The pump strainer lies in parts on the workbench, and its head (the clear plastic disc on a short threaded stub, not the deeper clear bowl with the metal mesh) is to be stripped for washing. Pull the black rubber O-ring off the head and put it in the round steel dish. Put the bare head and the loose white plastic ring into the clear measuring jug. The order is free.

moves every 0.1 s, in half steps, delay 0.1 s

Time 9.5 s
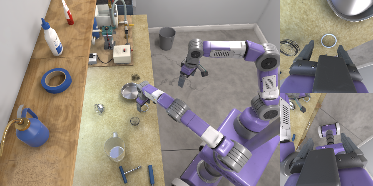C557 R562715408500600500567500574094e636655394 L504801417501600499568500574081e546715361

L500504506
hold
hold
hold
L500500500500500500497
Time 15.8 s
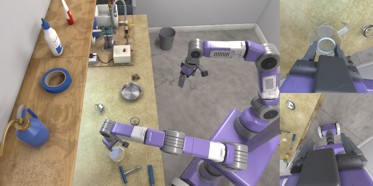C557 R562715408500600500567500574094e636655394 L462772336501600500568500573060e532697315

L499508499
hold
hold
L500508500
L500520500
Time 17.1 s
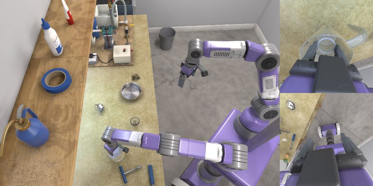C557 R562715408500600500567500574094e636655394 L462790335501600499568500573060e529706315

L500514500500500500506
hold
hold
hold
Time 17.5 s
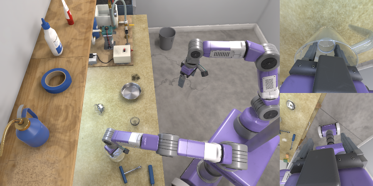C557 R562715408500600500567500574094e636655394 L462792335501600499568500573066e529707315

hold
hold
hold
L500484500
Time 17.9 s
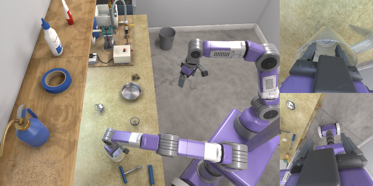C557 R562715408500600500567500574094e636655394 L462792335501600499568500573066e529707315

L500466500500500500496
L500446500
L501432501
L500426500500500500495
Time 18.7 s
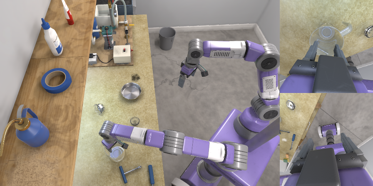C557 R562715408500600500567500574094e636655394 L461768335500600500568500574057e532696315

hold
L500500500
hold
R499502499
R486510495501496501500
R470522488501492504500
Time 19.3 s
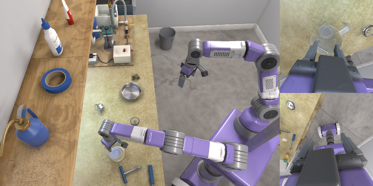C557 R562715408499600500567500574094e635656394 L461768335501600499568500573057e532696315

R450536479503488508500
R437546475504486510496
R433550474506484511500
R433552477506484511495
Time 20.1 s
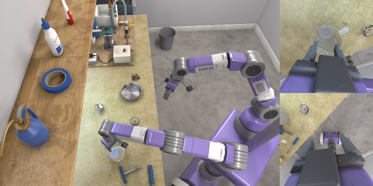C557 R535736398484599505548503588089e618664390 L461768335501600499568500573057e532696315

R440556481506484511500
R442558482506484511500
R442558482506484511500
R443558484504484513497
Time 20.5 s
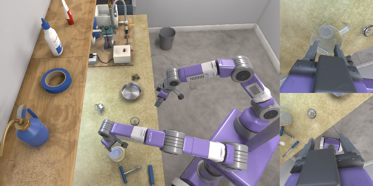C557 R522749394476597507537503593086e609672388 L461768335501600499568500573057e532696315

R445560485504484513500
R445560488504484513500
R445562488506484511500
R446562487506484511500
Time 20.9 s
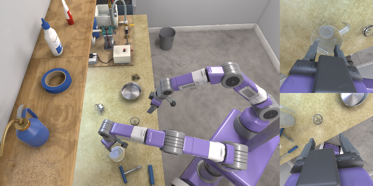C557 R512760392468594506527503596083e600681387 L461768335501600499568500573057e532696315

R448562488506484511500
R448562491504484513496
R450564491503484511500
R450564491502486510500
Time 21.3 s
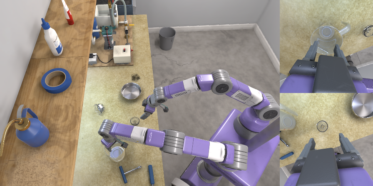C557 R499775389459591505513501599083e593694386 L461768335501600499568500573057e532696315

R453566494503488508500
R455566495502490507500
R463554495500492506500
R475540497500494506500
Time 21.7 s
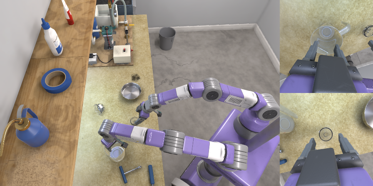C557 R490789387455589502505500600079e587711386 L461768335501600499568500573057e532696315

R486520497
hold
hold
hold
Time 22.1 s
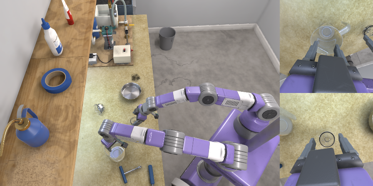C557 R488791387453588502504500600079e586714385 L461768335501600499568500574057e532696315

R499506501500500500497
R497514500500500500495
R496524499
R493526499
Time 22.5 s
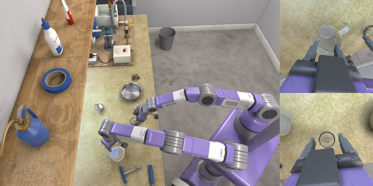C557 R487794387453588502504500600074e586717385 L461768335501600499568500573057e532696315

R494526500
R496518499
hold
R499502499
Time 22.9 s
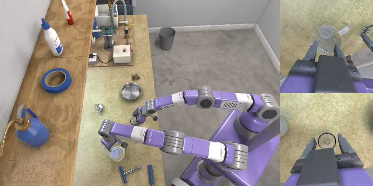C557 R487798387453588502504500600074e585722384 L461768335501600499568500573057e532696315

R499500501500500500497
hold
R500500500
hold
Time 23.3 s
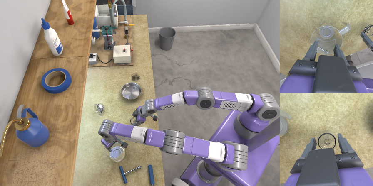C557 R487798387453588502504500600071e585722384 L461768335501600499568500573057e532696315

hold
hold
R500498500
R500496500500500500496
hold
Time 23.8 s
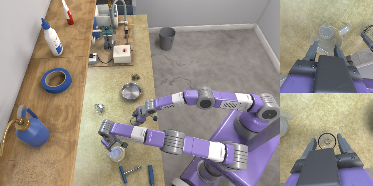C557 R487798387453588502504500600067e585722384 L461768335501600499568500573057e532696315

R500498500500500500496
hold
R500500500500500500496
hold
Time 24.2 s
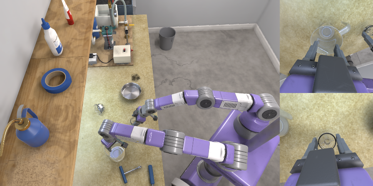C557 R487798387453588502504500600061e585722384 L461768335501600499568500573057e532696315

R500500500500500500496
hold
R500500500500500500496
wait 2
R500494500 L504500507506504503500
R501486499497500500500 L510498513509508506497
R500478497 L514494520514514508500
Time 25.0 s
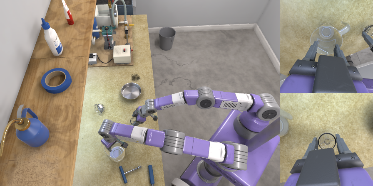C557 R487796387453588501504501600061e585721384 L462768337499600503570499572057e533693313

R500474500497500500500 L519494527517518511500
R500474497493500502500 L520494531519518510500
R500476500492500503500 L520496531519518510500
R499476501489502506500 L520496534520520511500
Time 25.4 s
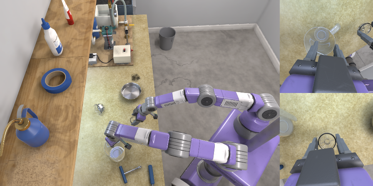C557 R487792386452588498504504600061e586716386 L466767342493599515578496563054e538685308

R500478503485504507500 L522496532520520511500
R500476506483504509500 L520496531519518512500
R500478508486502509500 L519496532519518512497
R502478513486502509500 L519496535520520511497
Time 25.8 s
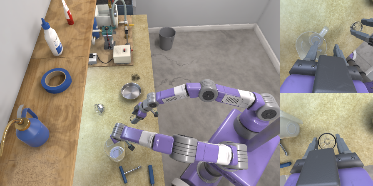C557 R486786388447584490506516599061e588711393 L471766350487594531587496549054e541681302

R502478516485504510500 L520496534519520510500
R502480518485504510500 L520496534519518510500
R504482518486502509500 L520496537520518511500
R506482523486502509500 L520498537520520511500
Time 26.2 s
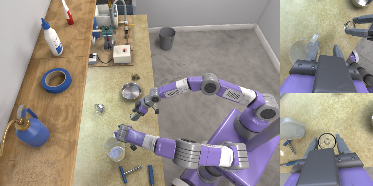C557 R487782391441579483507526596061e592708401 L475765357485588544593497537051e542680297

R506482525486504509500 L520498534520520511500
R503482528485504510500 L520498534519518510500
R505486530485502510500 L522498535519518510500
R506486534486502509500 L523500536520520511500
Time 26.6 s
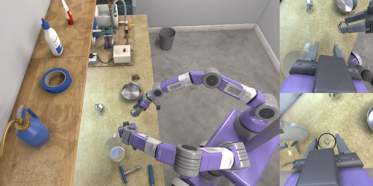C557 R488778397435572475507538592061e596708411 L480764365486579560598501521051e542683291

R507488532485504507500 L520506537520520511497
R505490527487502507500 L519512538520518511500
R505494521492502506500 L517514539520518511500
R503498511 L516520541519520512500
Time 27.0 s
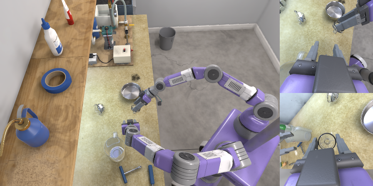C557 R489776402431566471506546589061e600711418 L484766372489570571599507509051e538691285

R500498503499500501500 L516524541519520512500
L515528542519518510500
L515528542519518510500
L516532544520518511500
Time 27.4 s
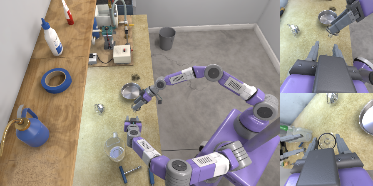C557 R489776403430565470506547588061e600711419 L487772383496557582599516495048e533706283

L515532542520518511500
L513528535516514510500
L509522525510510507500
L504512513506506503500
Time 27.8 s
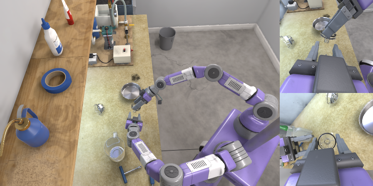C557 R489776403430565470506547588061e600711419 L490778390501547588596524486048e530720283

hold
hold
hold
L500504508500500500496
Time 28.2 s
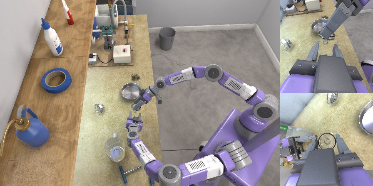C557 R489776403430565470506547588061e600711419 L490778391502546589596524485048e530722283

L500510517
L499518524
L499522527500500500496
L499524530500500500496
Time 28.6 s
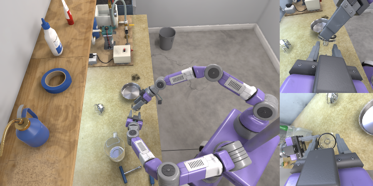C557 R489776403430565470506547588061e600711419 L490782395502546589596524485042e529725287

L499520530500500500496
L499518524500500500496
L497512517499500501496
L500508508499498501496
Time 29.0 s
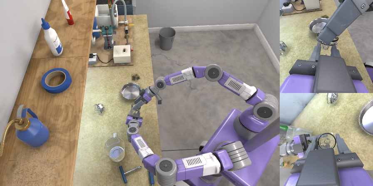C557 R489776403430565470506547588061e600711419 L490786401502546589596524485032e527728292

L500502503500498500500
hold
hold
L500500500500500500468
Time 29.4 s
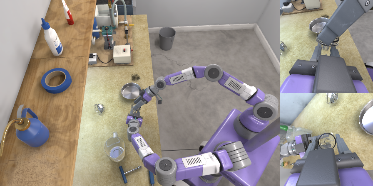C557 R489776403430565470506547588061e600711419 L490786401502546589596524486032e527728292

hold
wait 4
R499500501500500500490
hold
R500500500
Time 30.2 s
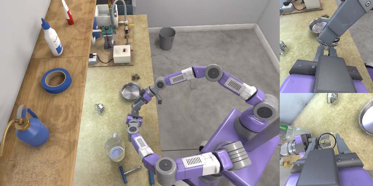C557 R489776403431566470506547588061e600711419 L490786401501546589596524486020e527728292

hold
R501498501
hold
R500496503
hold
R500494503
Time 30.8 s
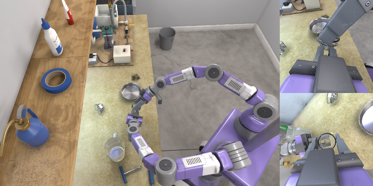C557 R490776404431566470506547588060e601711419 L490786401502546589596524486020e527728292

hold
R503496500
hold
R501500501
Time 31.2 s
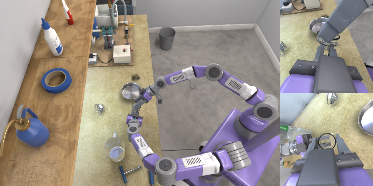C557 R490774404430565470506547588060e601710419 L490786401502546589596524486020e527728292

R501500501
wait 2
R500500500
hold
R501498501
R504488504
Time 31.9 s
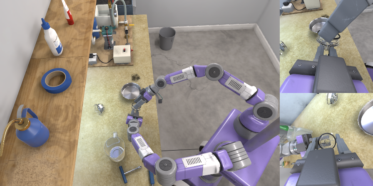C557 R490774404431565470506547588057e601710419 L490786401502546589596524486020e527728292

R507478510500500500490
R509474517504502501460
R510480524507506501460
R506492531511510503490
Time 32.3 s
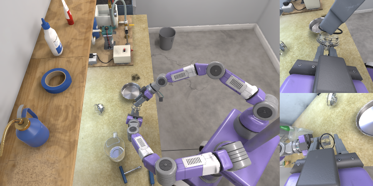C557 R492770408429566473508545589031e604705420 L490786401502546589596524486020e527728292

R500502537516510504469
R499504527511508503500
hold
hold
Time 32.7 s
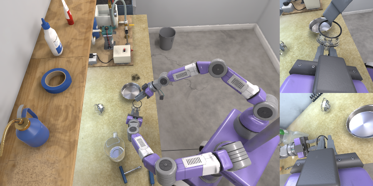C557 R492770413427566482512538592031e604702419 L490786401502546589596524486020e527728292

R500500500
hold
hold
hold
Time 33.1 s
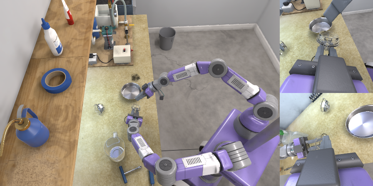C557 R492770413427566482512538592000e604702419 L490786401502546589596524486020e527728292

hold
hold
hold
R518494501503502497514
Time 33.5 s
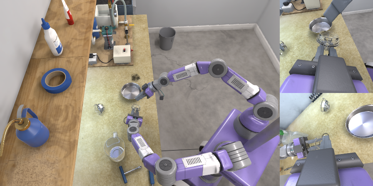C557 R492770413427566482512538592000e604702419 L490786401502546589596524486020e527728292

R540486502504502493517
R564478506508504489500
R579476510510506484524
R586472509511508483500
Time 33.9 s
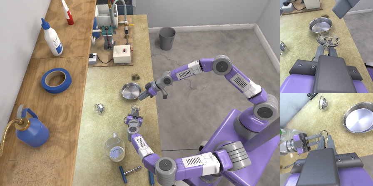C557 R502767414431571487516533593024e610688417 L490786401502546589596524486020e527728292

R589472509511508483511
R589470509511508483500
R589470512511506483512
R588472510511506483500
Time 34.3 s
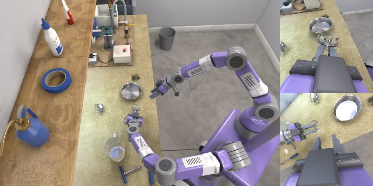C557 R524760416440580498526522594052e621671410 L490786401502546589596524486020e527728292

R588474510510508481511
R588472507511508483500
R588470507511506483511
R588470507511506483500
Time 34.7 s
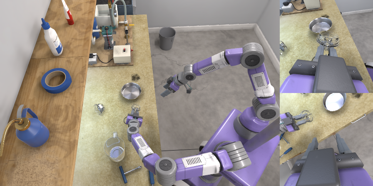C557 R542754418450586507533511594074e632660401 L490786401502546589596524486020e527728292

R585472510511508483506
R571478508510506484500
R551484505507504487500
R525492503
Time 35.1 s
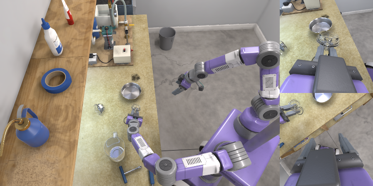C557 R557749420459590515537502593080e642654396 L490786401502546589596524486020e527728292

R507498501
R501500501
hold
hold
L498492490496496499500
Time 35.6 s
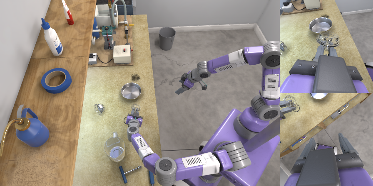C557 R559748420461591516538500593080e642653395 L490786401502546589596524486020e527728292

L497484480490492496500
L497474466486488492500
L497468458481486490500
L492466453479484490500
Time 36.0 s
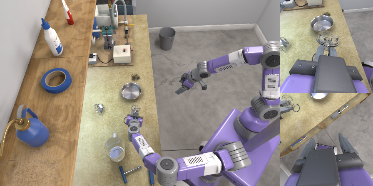C557 R559748420461591516538500593080e642653395 L489782396498553585598519491020e529715290

L492466453479482490500
L491468452480482489500
L488468452480484489500
L487468453477484489500
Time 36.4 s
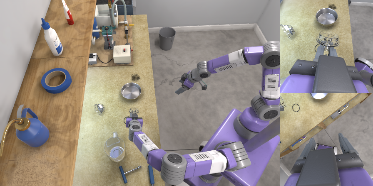C557 R559748420461591516538500593080e642653395 L487774384491567573599510503020e534697291

L485466455477482489500
L484466454479482490500
L484468451479484490500
L484470451479484490500
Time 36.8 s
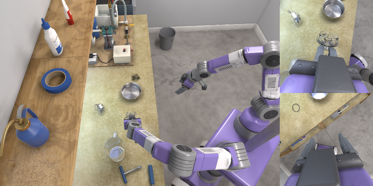C557 R559748420461591516538500593080e642653395 L484767374488579560599504515020e540683296

L482472452479482490500
L481476454479482490500
L480480452479484490500
L480490449479484490500
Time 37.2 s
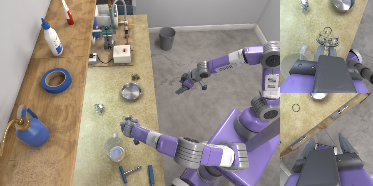C557 R559748420461591516538500593080e642653395 L480761363487588546596500527020e544677300

L480498449480482489500
L478500451480482489500
L478502451477482489500
L477504452477484489500
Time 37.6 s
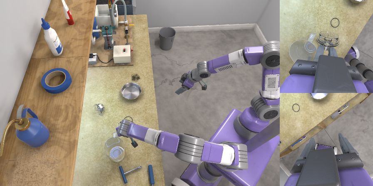C557 R559748420461591516538500593080e642653395 L476761354489594532592497538020e543677304

L475504451479484490500
L474504449479482490500
L473502451479482490500
L473504451479484490500
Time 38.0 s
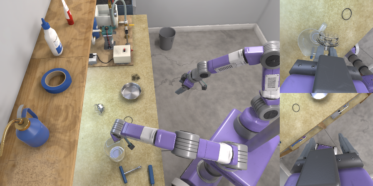C557 R559748420461591516538500593080e642653395 L469762342495599513585498552020e540682308

L473506451480484492500
L477506461484486493500
L484504471489490494500
L493502485493496496500
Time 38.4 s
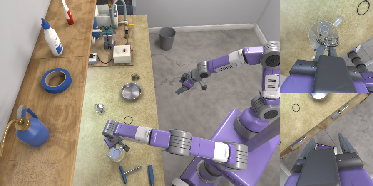C557 R559748420461591516538500593080e642653395 L465763334499600502580499560020e536689312

L497500494
hold
hold
R500502500 L500502500
R500510500e500510500 L500510500e501506499
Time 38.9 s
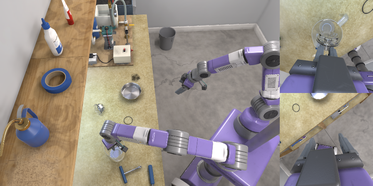C557 R559748420461591516538500593080e642653395 L464763332501600500580500560020e535690313

R500524500e500524500 L500524500e501522499
R500538500e499538499 L500538500e500536500
R500550500e496544499 L499550501500498500500e500542500
R500552500e494544500 L499552501e500544500
